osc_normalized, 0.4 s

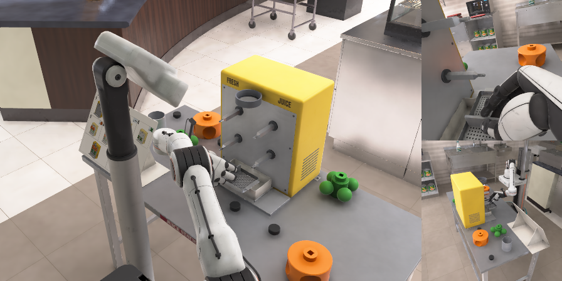R 594 479 121, 71 -5 -70, -7 -100 1, 1, tips 21 54 177, 34 76 178, 9 77 178, -15 61 79, -31 59 72. Base. Camera -381 -370 1135, 59 58 -56, 69 -72 -1

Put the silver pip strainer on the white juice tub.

[0.265, -0.011, -0.107, 0.000, 0.000, 0.000, 1.00, 0.000, 0.000, 0.000, 0.000, 0.000, 0.000, 0.000, 0.000, 0.000, 0.000, 0.000, 0.000, 0.000, 0.000, 0.000, 0.000, 0.000, 0.000]
